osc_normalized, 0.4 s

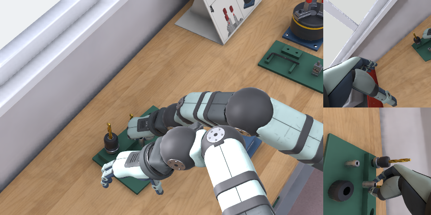R 625 -308 67, 12 -39 -91, 96 29 0, 5, tips 13 28 104, 13 53 105, 5 38 53, -8 36 47. L 509 -18 347, 0 0 -100, -100 0 0, 81, tips 13 10 103, 18 -89 104, 3 -89 105, -11 -90 102. Base. Camera 258 470 1229, 23 -59 -77, -94 -35 -1

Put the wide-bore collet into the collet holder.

[-0.134, -0.053, 0.192, 0.007, -0.002, 0.000, 1.00, 0.000, 0.000, 0.000, 0.000, 0.000, 0.000, 0.000, 0.000, 0.000, 0.000, 0.000, 0.000, 0.000, 0.000, 0.000, 0.000, 0.000, 0.000, -1.00, 0.000, 0.000, 0.000, 0.000, 0.000, 0.000, 0.000, 0.000, 0.000, 0.000, 0.000, 0.000, 0.000, 0.000, 0.000]
